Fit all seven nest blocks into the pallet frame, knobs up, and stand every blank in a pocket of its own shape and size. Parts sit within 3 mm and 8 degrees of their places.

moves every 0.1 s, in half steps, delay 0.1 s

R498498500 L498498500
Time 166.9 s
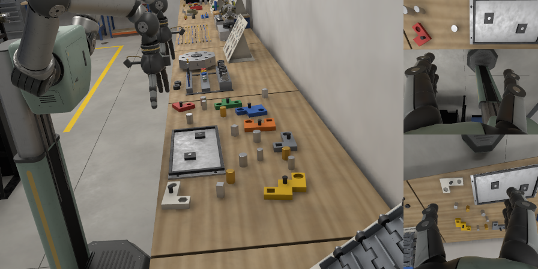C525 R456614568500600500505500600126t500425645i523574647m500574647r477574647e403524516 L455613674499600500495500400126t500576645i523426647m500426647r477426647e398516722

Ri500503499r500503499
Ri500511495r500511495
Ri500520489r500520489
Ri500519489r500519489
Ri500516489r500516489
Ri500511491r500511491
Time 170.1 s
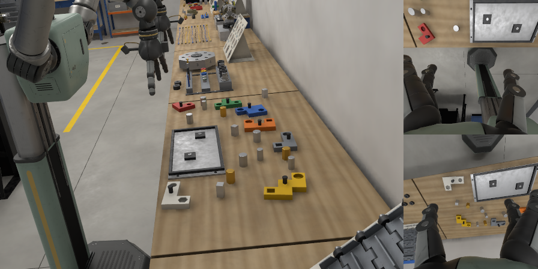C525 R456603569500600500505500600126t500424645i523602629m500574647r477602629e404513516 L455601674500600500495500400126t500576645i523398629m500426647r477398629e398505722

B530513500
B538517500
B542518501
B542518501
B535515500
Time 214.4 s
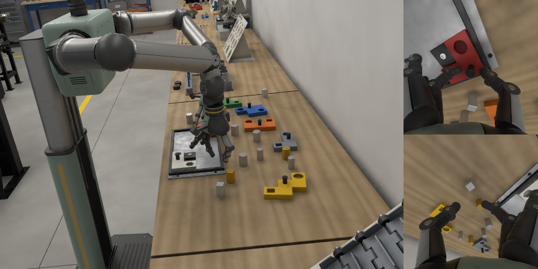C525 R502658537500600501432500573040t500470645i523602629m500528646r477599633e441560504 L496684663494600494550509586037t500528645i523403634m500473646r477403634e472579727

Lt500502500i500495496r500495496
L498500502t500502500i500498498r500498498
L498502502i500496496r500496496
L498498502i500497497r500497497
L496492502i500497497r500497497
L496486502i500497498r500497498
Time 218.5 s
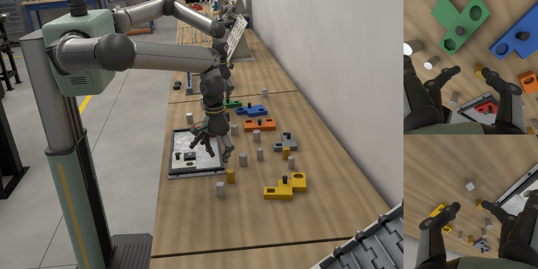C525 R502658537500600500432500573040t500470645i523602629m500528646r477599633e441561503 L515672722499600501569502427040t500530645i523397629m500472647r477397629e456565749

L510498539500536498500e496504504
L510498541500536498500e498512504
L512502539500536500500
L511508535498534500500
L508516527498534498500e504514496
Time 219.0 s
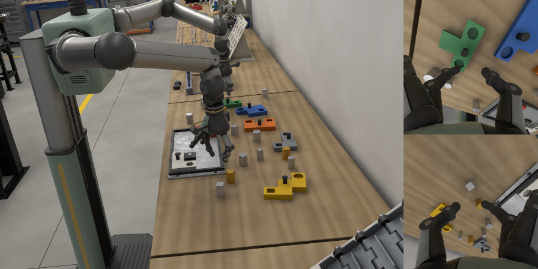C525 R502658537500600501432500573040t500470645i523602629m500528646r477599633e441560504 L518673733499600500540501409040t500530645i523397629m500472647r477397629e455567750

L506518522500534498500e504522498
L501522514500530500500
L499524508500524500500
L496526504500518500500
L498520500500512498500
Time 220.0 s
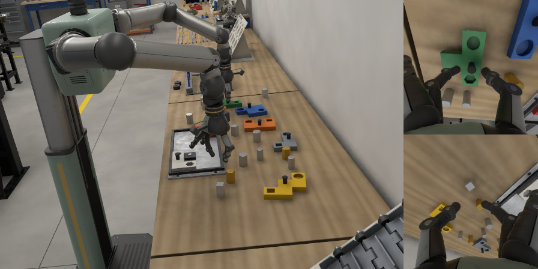C525 R502658537500600500432500573040t500470645i523602629m500528646r477599633e441560504 L520683737500600499510499401040t500530645i523397629m500472647r477397629e456573749

L498502500
hold
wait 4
L498496498
hold
L498498498
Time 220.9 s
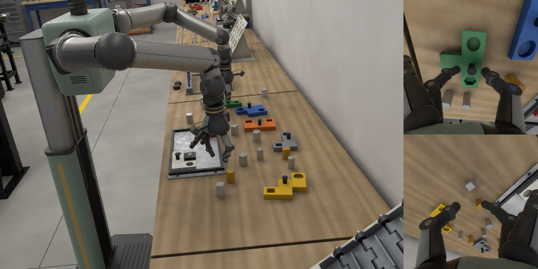C525 R502658537500600500432500573040t500470645i523602629m500528646r477599633e441560504 L520684737500600499510499401040t500530645i523397629m500472647r477397629e456573749

hold
hold
L498502500
L498506500
L498508498
L496508498
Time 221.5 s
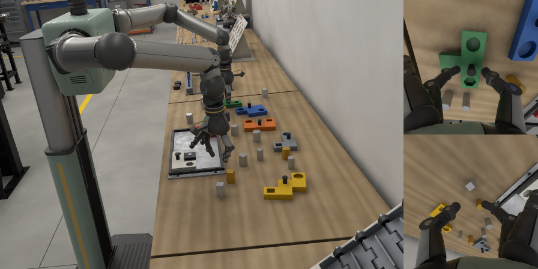C525 R502658537500600500432500573040t500470645i523602629m500528646r477599633e441560504 L520685737500600499511499401040t500530645i523397629m500472647r477397629e457574749

L496506500
L498504500
hold
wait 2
Lt500497500m500504500
Lt500495500m500506500
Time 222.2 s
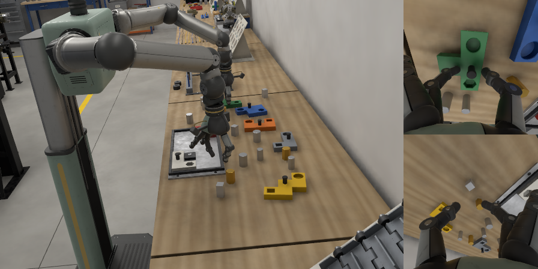C525 R502658537500600500432500573040t500470645i523602629m500528646r477599633e441560504 L520687737500600499511500401040t500530645i523397629m500472647r477397629e457575748

hold
Lt500495500m500506500
Lt500495500m500506500
Lt500495500m500506500
Lt500495500m500506500
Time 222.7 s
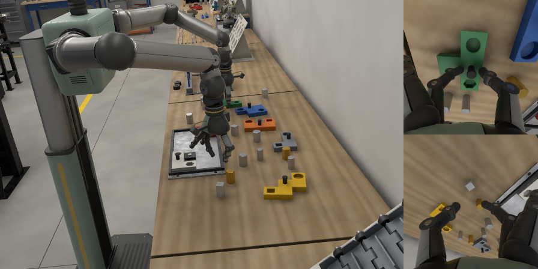C525 R502658537500600500432500573040t500470645i523602629m500528646r477599633e441560504 L520687737500600499511500401024t500523645i523397629m500481647r477397629e457575748

Lt500495500m500506500
Lt500495500m500506500
Lt500495500m500506500
Lt500495500m500501499
Lt500495498i500501501m500509496r500501501
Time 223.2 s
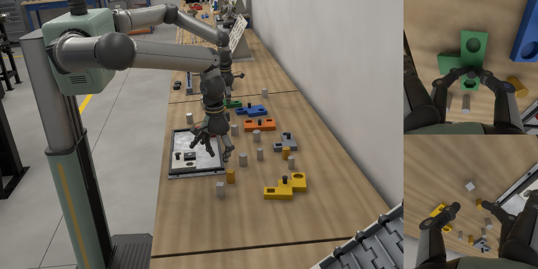C525 R502658537500600500432500573040t500470645i523602629m500528646r477599633e441560504 L520687737500600499511500401012t500517645i523397629m500487647r477397629e457575748

Lt500486494i500505504m500524488r500505504
Lt500478488i500506505m500535478r500506505
Lt500477487i500506505m500537476r500506505
Lt500476487i500506505r500506505
Li500506505r500506505
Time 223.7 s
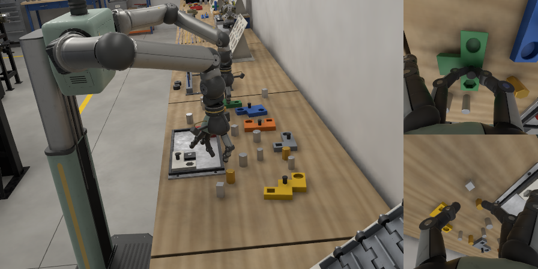C525 R502658537500600500432500573040t500470645i523602629m500528646r477599633e441560504 L520687737500600500511500401008t500515644i523404635m500489646r477404635e457575748

Lt500477488i500507505r500507505
Li500507504r500507504
hold
L498492498i500505503r500505503
L498486498i500507504r500507504
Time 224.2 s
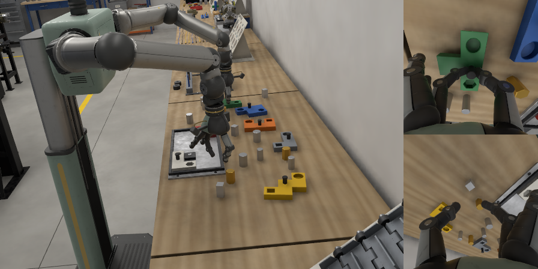C525 R502658537500600500432500573040t500470645i523602629m500528646r477599633e441560504 L520687737500600500510500401008t500515644i523414641m500489646r477414641e457574748

L498480500
L498474500
L498468500
L498458502
L498452500500496500500
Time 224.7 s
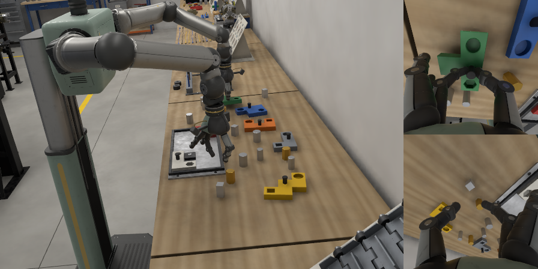C525 R502658537500600500432500573040t500470645i523602629m500528646r477599633e441560504 L520680737500600499511499401008t500515644i523419644m500489646r477419644e455571750

L495448494502488502500
L495444486502482500500
L491450469500478500500
L485466449500474500500
L482480433500474500500
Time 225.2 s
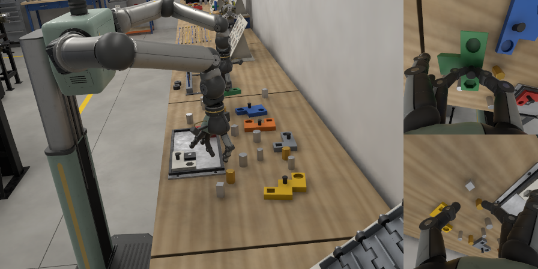C525 R502658537500600500432500573040t500470645i523602629m500528646r477599633e441560504 L519668731500600500528500404008t500515644i523420644m500489646r477420644e453566752

L479490426500474500500
L481494419500472500500
L481494421500472500500
L481494425500474500500e524498474
L481496425500474500500e526498472
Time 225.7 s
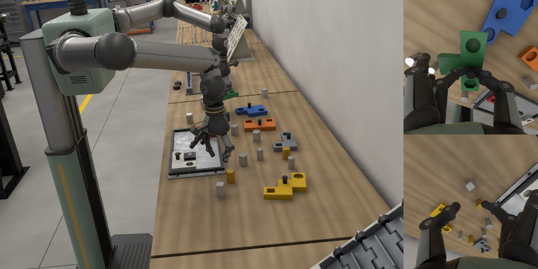C525 R502658537500600500432500573040t500470645i523602629m500528646r477599633e441560504 L514666710500600500551500414008t500515644i523420644m500489646r477420644e457566748

L483498425500474500500e527504469
L483500425498472500500e527506467
L482502427498472500500
L481498425500474500500
L479496426500474500500e532490453
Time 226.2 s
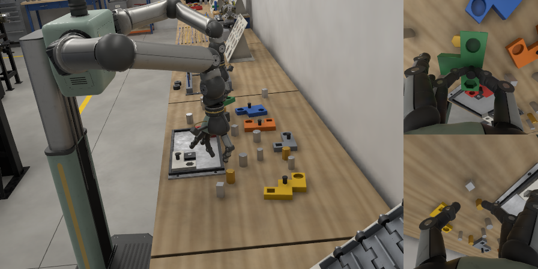C525 R502658537500600500432500573040t500470645i523602629m500528646r477599633e441560503 L510667690500600500571500430008t500515644i523420644m500489646r477420644e463568740

L477496426500474500500e530486453
L478496428500474500500e528496455
L478498430500472500500e526508456
L478500430500472500500e526508454
L480498432498474500500e525494448
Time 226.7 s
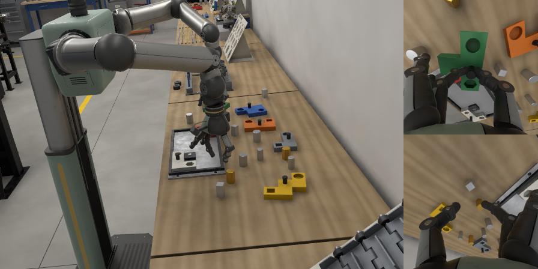C525 R502658537500600500432500573040t500470645i523602629m500528646r477599633e441561503 L505667670500600500587500450008t500515644i523420644m500489646r477420644e471567728

L482494429498474500500e525486442
L482496427500474500500e525496438
L481498423500472500500e524506434
L481496423500472500500e520494434
L480498428500474500500e518490432
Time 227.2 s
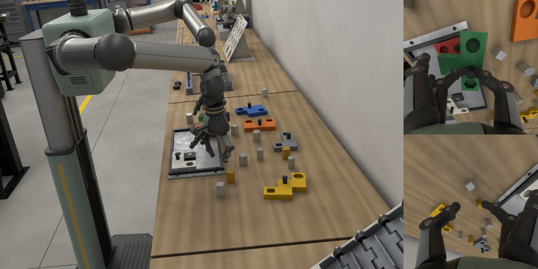C525 R502658537500600501432500573040t500470645i523602629m500528646r477599633e441560503 L501667649500600500597500474008t500515644i523420644m500489646r477420644e477565712

L478498432500474500500e514500436
L480498434498474500500e511508441
L481504439498474500500
L485508449500478498500
L488520461500484500500
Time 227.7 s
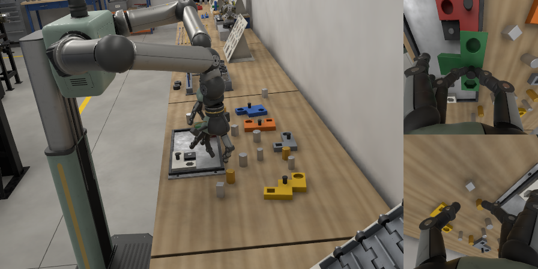C525 R502658537500600501432500573040t500470645i523602629m500528646r477599633e441561503 L496668632501600500600499497008t500515644i523420644m500489646r477420644e480567697

L490530475500490500500
L493532489
L496530498
L498524502
L498516504
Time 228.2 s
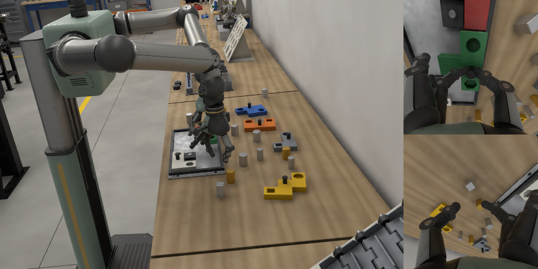C525 R502658537500600501432500573040t500470645i523602629m500528646r477599633e441561503 L495677628500600501600500502008t500515644i523420644m500489646r477420644e481573692

L498508504
L498502502
hold
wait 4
L498498504
hold
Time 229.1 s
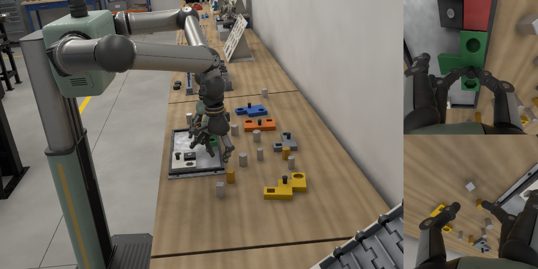C525 R502658537500600501432499573040t500470645i523602629m500528646r477599633e441561503 L495678628501600501600499502008t500515644i523420644m500489646r477420644e481574692

L496498504
hold
hold
L500498502498500502500
L500498502499500506500
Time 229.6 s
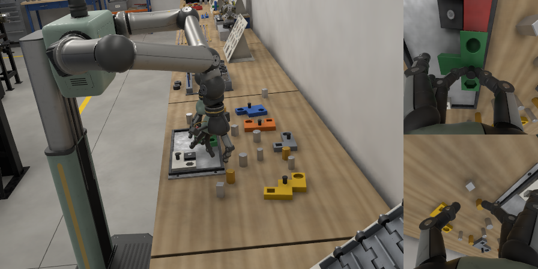C525 R502658537500600501432500573040t500470645i523602629m500528646r477599633e441561503 L495679628500600500600500502008t500515644i523420644m500489646r477420644e481574693

L502498502499502506500
L500498502499502506500
L498500502
hold
hold
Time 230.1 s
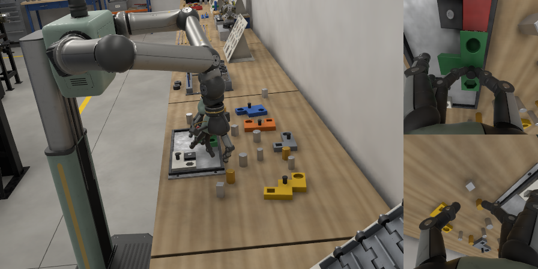C525 R502658537500600501432499573040t500470645i523602629m500528646r477599633e441561503 L496679628496600499600504501008t500515644i523420644m500489646r477420644e481575693

hold
hold
L500498502
L500500502
L500502502
L498504502
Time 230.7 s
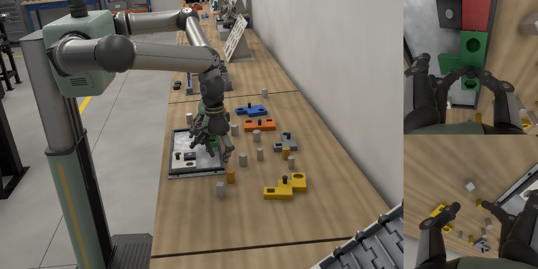C525 R502658537500600501432500573040t500470645i523602629m500528646r477599633e441561503 L496680628496600499600504501008t500515644i523420644m500489646r477420644e481575692

L498506500
L496506500
L496504502
L496506504
L498508504
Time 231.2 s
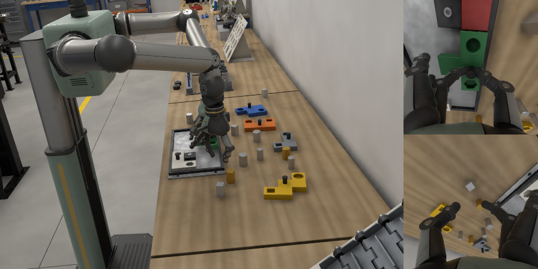C525 R502658537500600501432499573040t500470645i523602629m500528646r477599633e441561503 L496682628496600499600504501008t500515644i523420644m500489646r477420644e481577692

L498508502
L498508500
L498508502
L498508502
L498504502
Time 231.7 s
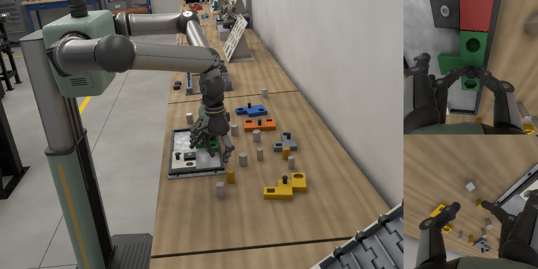C525 R502658537500600501432500573040t500470645i523602629m500528646r477599633e441561503 L496685628496600500600504501008t500515644i523420644m500489646r477420644e481578691

L498496502
hold
hold
hold
hold
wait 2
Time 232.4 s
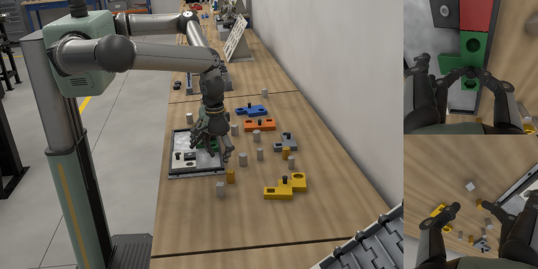C525 R502658537500600501432500573040t500470645i523602629m500528646r477599633e441561503 L496685628496600499600504501008t500515644i523420644m500489646r477420644e481578691

L498498502
L498498504
L497498506
L497498506
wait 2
L498500504t500484493i500501500m500527486
Lt500495498i500501500m500509497
Lt500501500i500499500m500500501
Li500499500m500500499
